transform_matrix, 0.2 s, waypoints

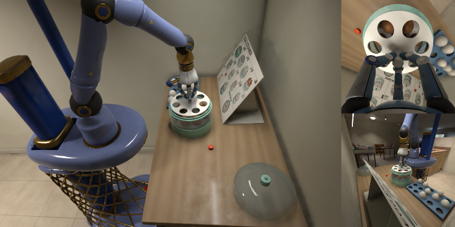R 407 215 175, 0 0 -100, -21 98 0, 8, tips 0 -12 146, 10 6 145, -11 7 146. Base. Camera 518 -543 780, -20 72 -67, 98 15 -13
matrix: -0.978 -0.208 -0.001 0.407 -0.208 0.978 -0.002 0.215 0.002 -0.002 -1.000 0.175; gripper: 0.008; thumb: 0.000 -0.012 0.146; index: 0.010 0.006 0.145; middle: -0.011 0.007 0.146
base: 0.000 0.000 0.000

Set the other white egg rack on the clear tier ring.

matrix: -0.978 -0.208 0.003 0.407 -0.208 0.978 -0.004 0.215 -0.003 -0.004 -1.000 0.174; gripper: 0.000; thumb: 0.000 0.003 0.137; index: -0.007 -0.004 0.134; middle: 0.007 -0.005 0.134
